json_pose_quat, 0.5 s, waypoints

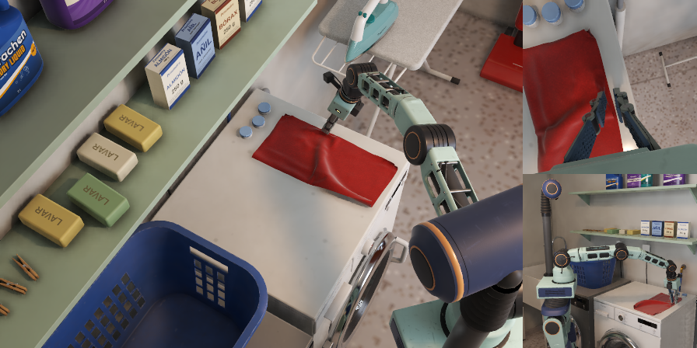R 780 97 889, 20 22 -95, 71 -71 -1, 18. Camera -382 515 2478, 55 -9 -83, -23 -97 -4
{"arm": {"position": [0.780, 0.097, 0.889], "rotation": [0.063, -0.914, -0.376, -0.138], "gripper": 0.018}}

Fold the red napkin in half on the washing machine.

{"arm": {"position": [0.717, 0.050, 0.929], "rotation": [0.039, -0.920, -0.379, -0.091], "gripper": 0.026}}
